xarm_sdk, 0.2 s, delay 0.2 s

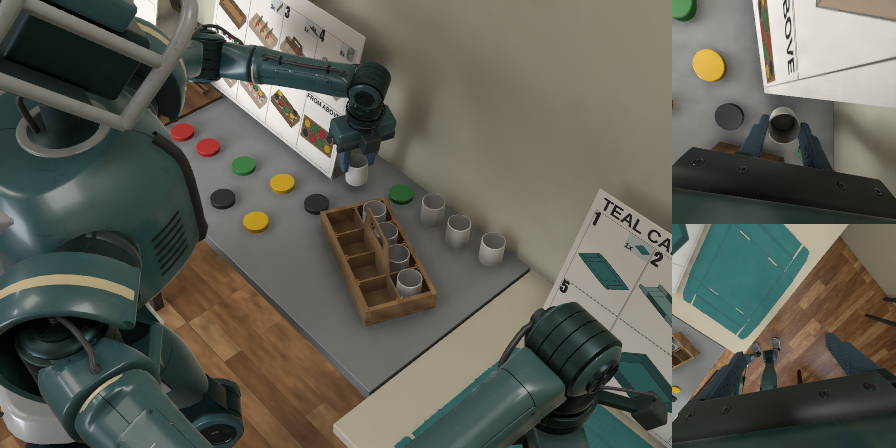R 500 -344 343, 0 0 -100, 0 -100 0, 110. L 406 427 66, -6 18 -98, 95 32 0, 41. Base. Camera 269 -727 1124, 6 68 -73, 100 -8 1
right.set_servo_cartesian([500.1, -344.1, 343.1, -180.0, 0.0, -0.1])
right.set_gripper_position(850)
left.set_servo_cartesian([405.7, 426.5, 66.5, 179.9, -10.9, 108.6])
left.set_gripper_position(318)
base.move(0.0, 0.0, 0.0)

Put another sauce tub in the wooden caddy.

left.set_servo_cartesian([406.4, 426.1, 88.9, 179.9, -10.9, 108.6])
left.set_gripper_position(293)
